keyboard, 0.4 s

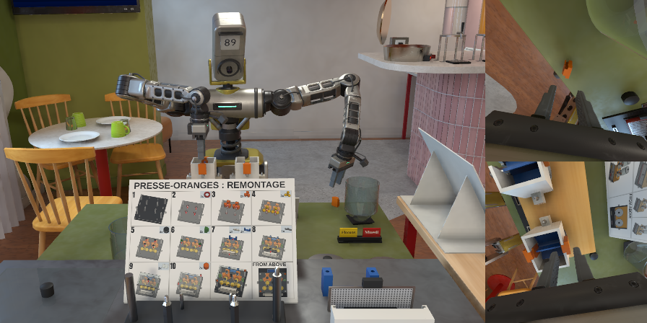R -155 473 1512, -1 100 0, -3 0 -100, 26. L 364 657 1687, -18 96 19, -72 0 -69, 35. Base. Camera 762, -1 31 95, 100 2 0

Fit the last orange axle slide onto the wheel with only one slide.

L> f29 e2
